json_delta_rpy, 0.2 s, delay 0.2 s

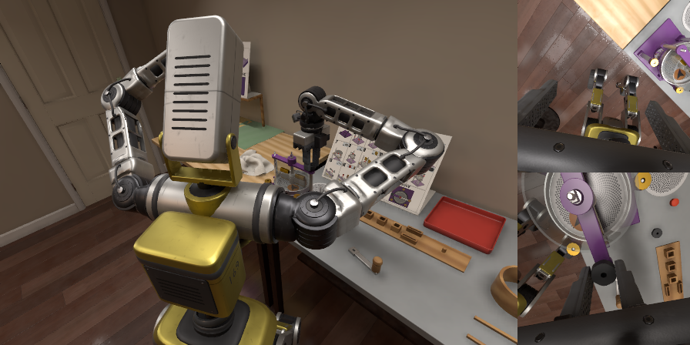R 368 -169 270, 0 0 -100, 83 -56 0, 28. L 376 150 437, 0 0 -100, 0 -100 0, 110. Base. Camera -339 -269 704, 78 31 -54, 31 -95 -10

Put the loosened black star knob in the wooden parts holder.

{"right": {"position": {"x": -1.5, "y": -6.7, "z": 18.5}, "rotation": {"roll": 0.2, "pitch": -0.1, "yaw": -4.4}, "grip": 0.00}}
